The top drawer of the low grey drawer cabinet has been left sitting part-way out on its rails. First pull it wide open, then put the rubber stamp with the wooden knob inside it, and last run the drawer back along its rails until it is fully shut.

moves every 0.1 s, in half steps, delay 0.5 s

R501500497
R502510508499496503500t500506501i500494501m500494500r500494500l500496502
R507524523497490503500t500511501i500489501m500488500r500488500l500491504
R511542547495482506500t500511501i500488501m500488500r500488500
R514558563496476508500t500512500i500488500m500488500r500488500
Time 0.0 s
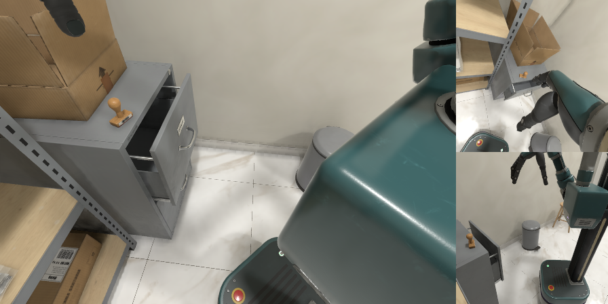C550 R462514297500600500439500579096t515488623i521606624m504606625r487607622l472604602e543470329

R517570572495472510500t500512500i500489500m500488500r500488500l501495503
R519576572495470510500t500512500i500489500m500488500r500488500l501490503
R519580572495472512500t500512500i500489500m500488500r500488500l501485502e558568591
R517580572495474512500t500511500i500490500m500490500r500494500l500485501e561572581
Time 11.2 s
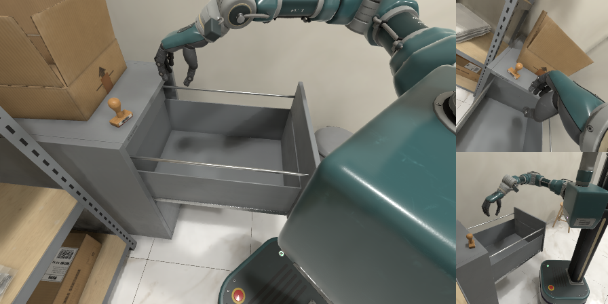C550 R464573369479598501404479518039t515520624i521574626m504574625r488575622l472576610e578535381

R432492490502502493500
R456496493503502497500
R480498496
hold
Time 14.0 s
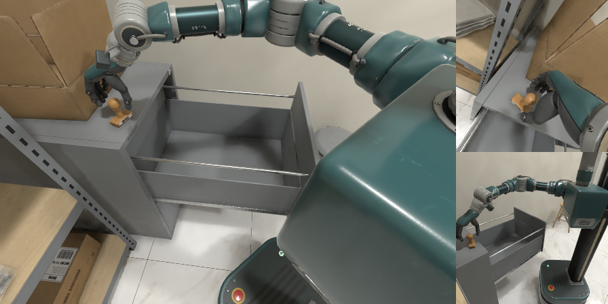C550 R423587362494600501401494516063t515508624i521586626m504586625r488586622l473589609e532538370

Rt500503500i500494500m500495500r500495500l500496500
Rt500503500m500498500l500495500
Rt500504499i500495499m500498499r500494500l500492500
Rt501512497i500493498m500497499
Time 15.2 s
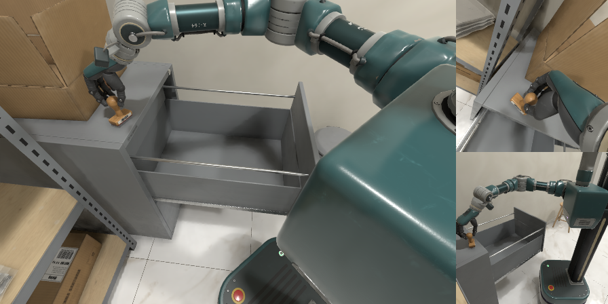C550 R423585362494600501401494516025t515528624i521566625m504567625r488562622l472563609e532537370

Rt500504499i500496499m500498499
Rt500503499i500497499
Rt500503499i500498499
R502498499t500502500m500499500
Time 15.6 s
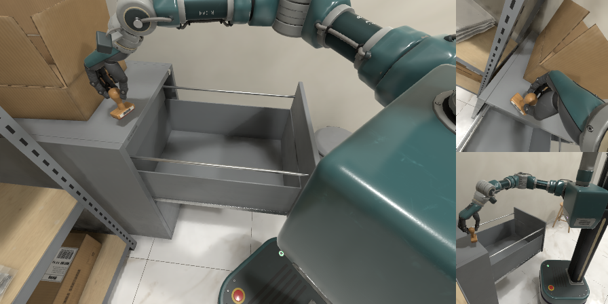C550 R428579362494600501401494516025t515527624i521566626m503566626r488560622l472562609e536533372

R519498509t501506499i499497499m501498500
R540500519t501511498i499495499m501497499
R562498531500498500500
R576498541t500509498m500497499r500499500
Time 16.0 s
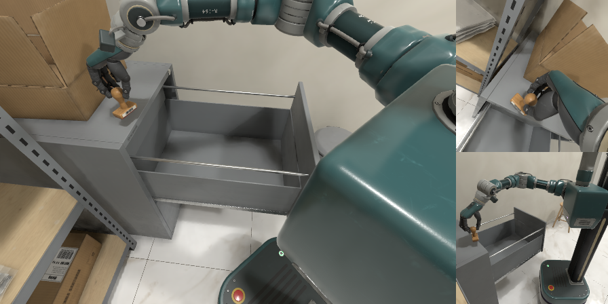C550 R429579361494600501401494516026t515525624i521566626m504566625r488560622l472562609e537533373

R582500547t500507499
R578508547t500505499i500496499
R567530540499498498500t500504499m500497499
R558556532t500504499i500497499m500498499
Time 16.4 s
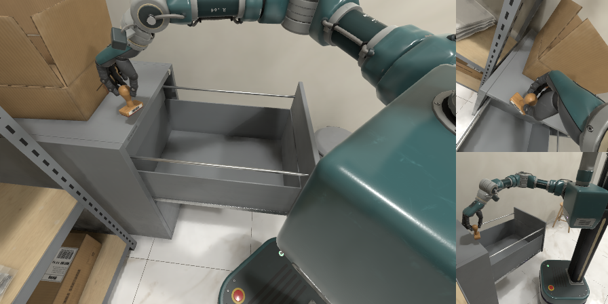C550 R435579365494600501401494516025t515526624i521566625m504566626r488560622l472562609e542533375

R545580523t500503500i500498500
R535592516e532540502
R526600509t501506499e523542501
R520602502t500505499e516546499
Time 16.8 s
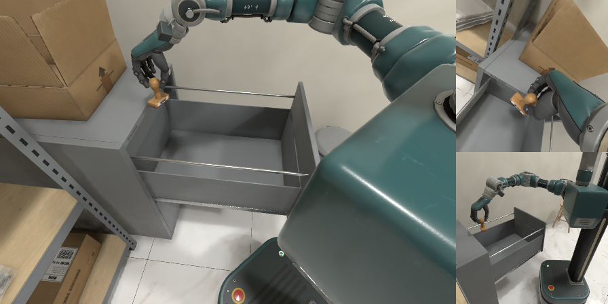C550 R452580375494600501401494515025t515526624i521566625m504566625r488560622l472562609e559535380

R514606498t500504499e505550496
R510606499t500502499m500498500e498550494
R508608499e496554493
R506606498e491554492
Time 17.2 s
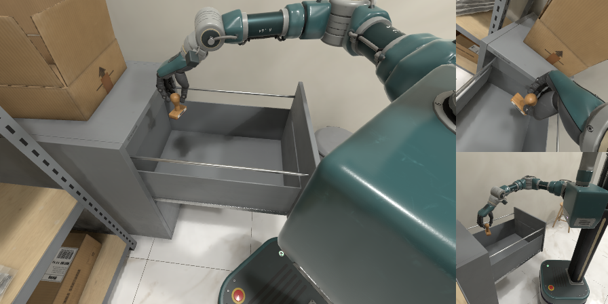C550 R461598380495600500401495514026t515525625i521566626m504566625r488560622l472562609e569542382

R506602498t500502500
R506602498t500503500
R508602498
R507604496
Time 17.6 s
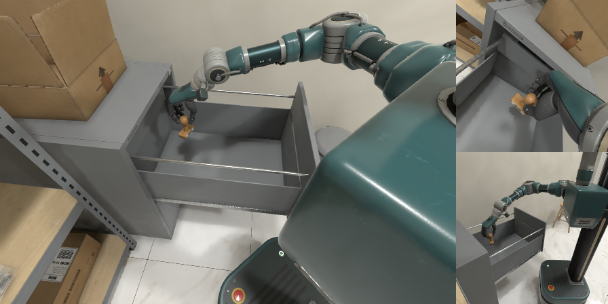C550 R464621381495600500401495514026t515525624i521566626m504566625r488560622l472562609e570552381

R508602498e472536484
R505596496t500502499e458516488
R504576499e459510490
R501556497i500499500e467512489
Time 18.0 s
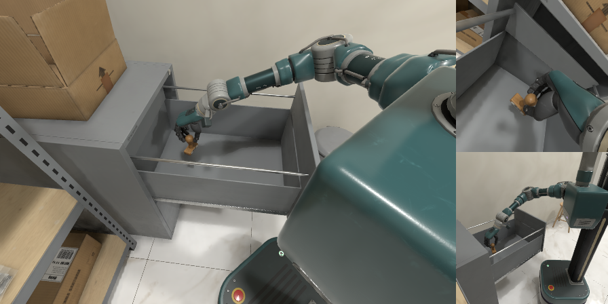C550 R465644381495600500401495514026t515524625i521565626m504566626r488560622l472562609e568564379

R501538497e478512490
R501526497t501505499i500498499e487512492
R499512498e492508496
Re497502499
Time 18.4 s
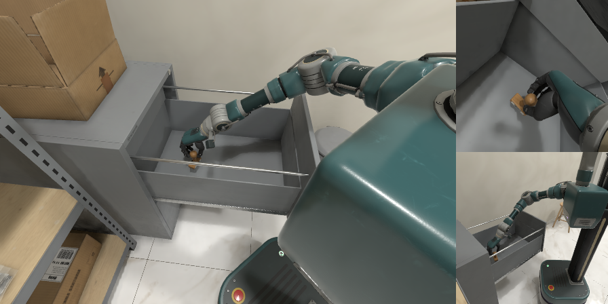C550 R466665380495600500401495514026t515524624i521565626m504566626r488560622l472562609e562572376

Rt500508499i500497499
Rt501511498i499496499m500498499
Rt500508499
Rt500501500i500499500m500499500
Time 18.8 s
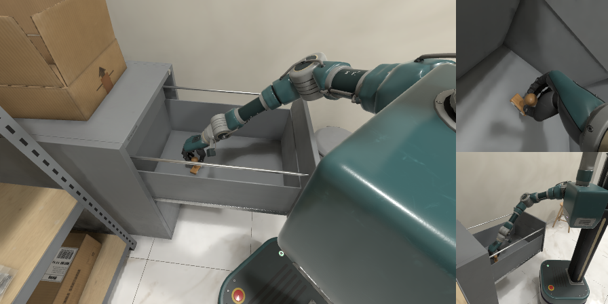C550 R466673380495600500401495514026t515525624i521565626m504566626r488560622l472562609e557574373

Rt500498500i501500500m501500500r500501500l500501500
Rt500497500i501501500m500501500r500502500l500502500
Rt500497500i500502500m500502500r500503500l500503500
Rt500497500i500503500m500503500r500503500l500503500
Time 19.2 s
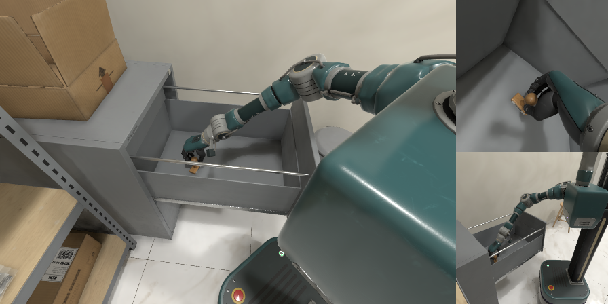C550 R466673381495600500401495514024t515527624i521566625m504566626r488560622l472562609e557575373

Rt500495500i500507500m500508500r500508500l500507500
Rt500490500i500512500m500512500r500517500l499516500
Rt500490500i499512500m500512500r500514500l500516500
Rt500494500r500512500l500512499
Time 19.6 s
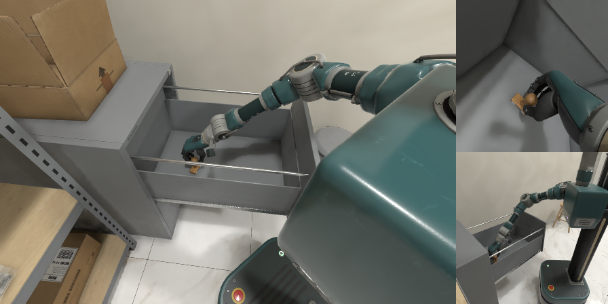C550 R466673381495600500401495514028t515524624i522566625m504567626r488561622l472563609e557575373

Rm500503499
Rt500499500i500501500
Rl500501500
hold
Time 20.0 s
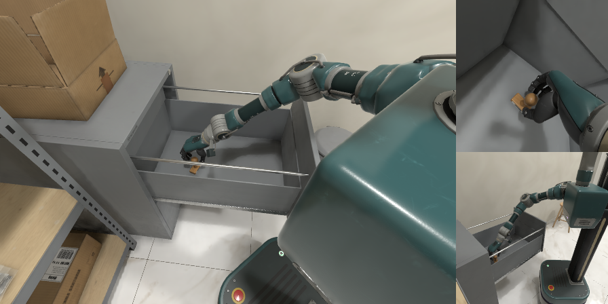C550 R466673381495600500401495514046t515516624i522577626m504577626r488574622l472576610e557575373

R501496497
R501476497
R504452499501500502500
R512426498502500506500
R522410497501500510500
R539402498500500519500
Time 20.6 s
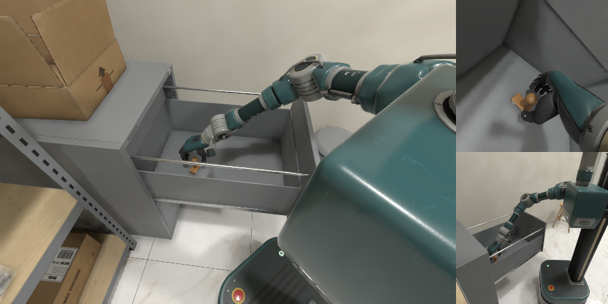C550 R466673381495600500401495514056t515512624i521582626m504582625r487582622l472585609e557575373

R552402498502500527500
R558402498503500530500
R560402496501500531500
R560402496501498531500
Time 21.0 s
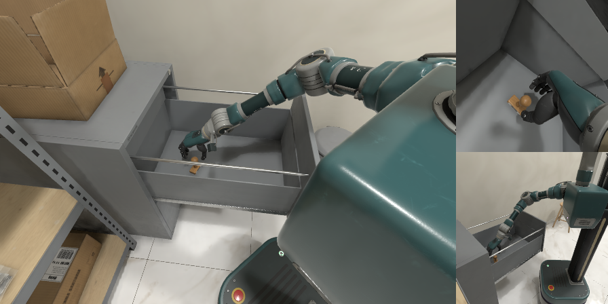C550 R467664381493600501401493514056t515511624i521582626m504582625r487582622l472585609e563571376

R562406497501498529500
R568410495501500529500
R572414496501500529500
R576420495500500527500
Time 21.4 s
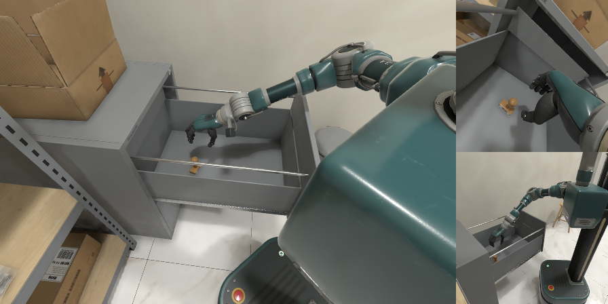C550 R477643381475597503404475514056t515511624i521582626m504582625r487582622l472585609e587567377

R580424496500498525500
R586432494499498523500
R592438492500500521500
R599448490499500517500
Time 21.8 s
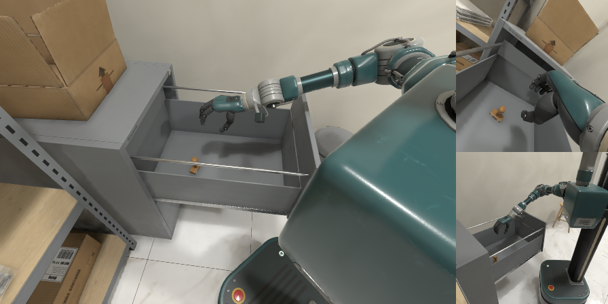C550 R490621381455589504412454513056t515511624i521582626m504582625r487582622l472585609e610562371

R604456490499498515500
R606466490498498513500
R608476491499498511500
R610486490498498507500
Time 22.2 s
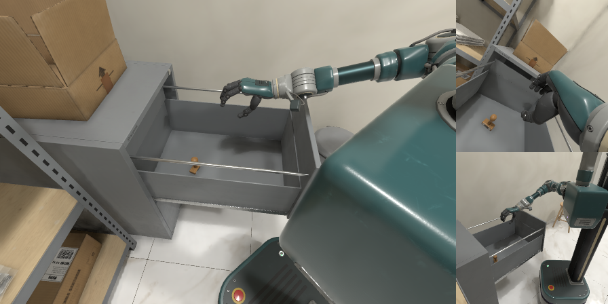C550 R507604381439579504422439513056t515511624i521582626m504582625r487582622l472585609e630553361

R612494490497498503500
R612496490497498503500
R612500490
R612506490499498503500
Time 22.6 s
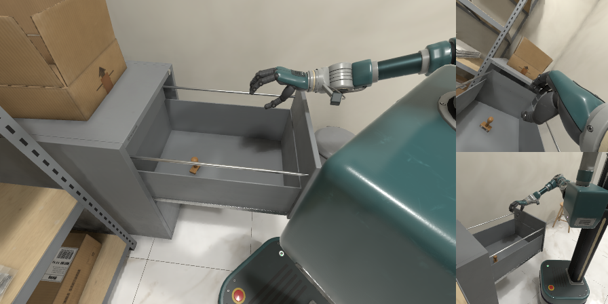C550 R529594379430571504430430513056t515511624i521582626m504582625r487582622l472585609e644540345

R610516490497496503500e507484475
R602536491497496503500
R589558491496496501500
R568584489498494501500
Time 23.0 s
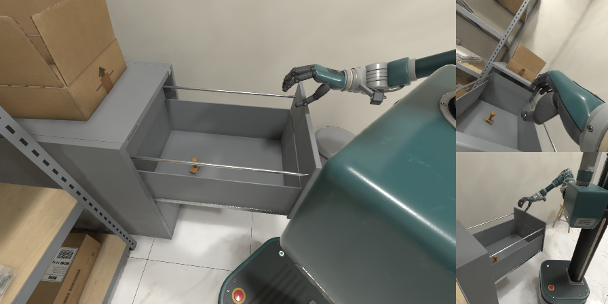C550 R552591378427568502433427513056t515511624i521582626m504582625r487582622l472585609e650528332

R545602490498494501500
R523602493497494499500
R503590497497496499500
R479564500
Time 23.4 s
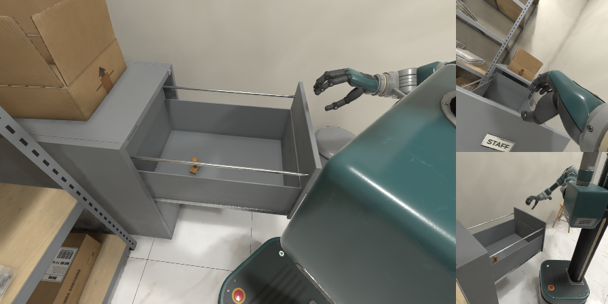C550 R575594376425566501434426512056t515511624i521582626m504582625r487582622l472585609e652523326

R458538505499498498500
R450516507
R448502508
R447498506
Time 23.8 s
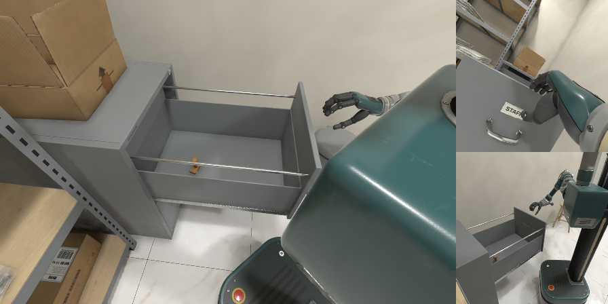C550 R586614374424565497435425511056t515511624i521582626m504582625r487582622l472585609e649532336

R441498506
R417500509m500503501
R399500513
R387500515m500504501
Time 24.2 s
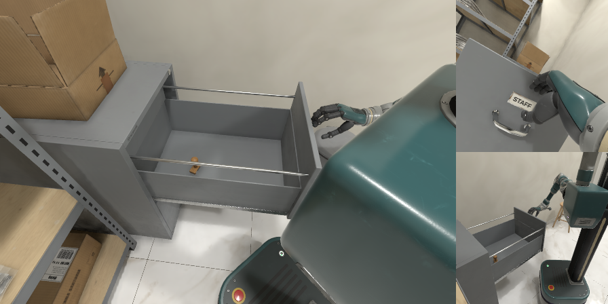C550 R579623375425566495434425511056t515511624i521582626m504582625r487582622l472585609e645539344

R383500516m500504501
R387500515
R389500514m500504501
R389500514
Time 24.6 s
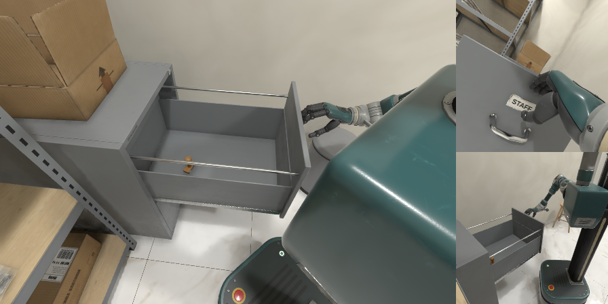C550 R567623376425566495434425511054t515511624i521581626m504579624r488582622l472584609e644542346

R388500512
R388500512e441536546
R387500515
R387500515
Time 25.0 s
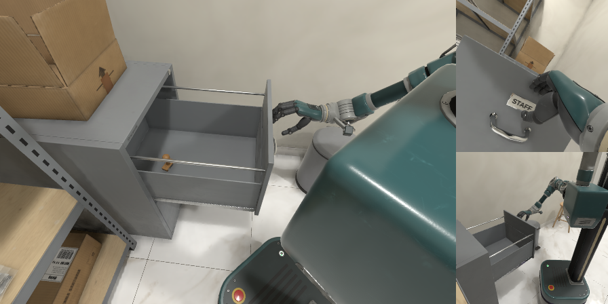C550 R543623380425566495434425511055t515511624i521582626m504581625r488582622l472585609e638549353

R387500515m499504500
R389498514
R389496514
R389498514
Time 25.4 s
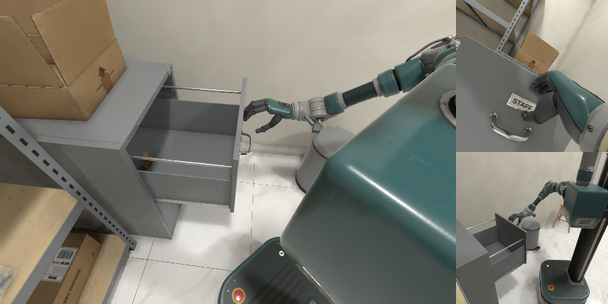C550 R520624383425566495434425511055t515511624i521582626m504582626r488582622l472584609e627557362

R389498514
R391500514m500504501
R394498515
R399498513
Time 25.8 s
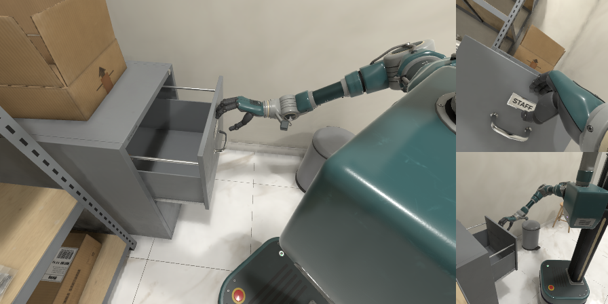C550 R496624386425566494434426511055t515511624i521582626m504582625r488582622l472585609e612565370

R409498512
R429498508
R451498505
R465500503
